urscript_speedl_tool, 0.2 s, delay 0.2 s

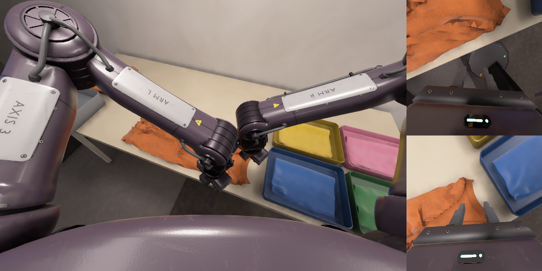R 189 535 275, 26 94 22, 64 0 -76, 44. L 28 532 164, 0 100 0, 64 0 -76, 38. Base. Head 0 55. Camera 650, -1 82 57, 100 1 0

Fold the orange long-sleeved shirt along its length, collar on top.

speedl(in_tool([-0.008, 0.004, -0.009, 0.01, 0.01, 0.00]), a=5) # right
rq_move(154) # right
speedl(in_tool([-0.011, 0.004, -0.003, 0.01, 0.01, 0.00]), a=5) # left
rq_move(167) # left
set_base([-0.013, -0.268, 0.48])
set_head([0.00, 0.00])
